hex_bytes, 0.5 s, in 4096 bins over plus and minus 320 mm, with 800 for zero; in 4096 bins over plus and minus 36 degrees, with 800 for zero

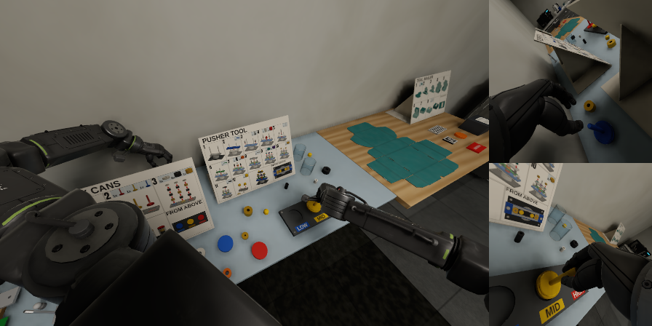R 292 555 340, 6 99 13, 43 -14 89, 4, tips 13 31 105, 20 48 106, 5 47 106, -8 35 49, -18 34 45. L -339 493 461, 2 100 -1, -91 1 -41, 30, tips 13 -18 105, 20 -60 106, 6 -61 105, -8 -34 56, -18 -33 50. Base. Head 35 46. Camera 655, 0 72 69, 100 0 0

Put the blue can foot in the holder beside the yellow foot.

800800800800800800FFF8097FF8048008008008008008008008008008008008007E581B8CC7F17E9804A05800800800800800800800800800800800800800800800800800800800800
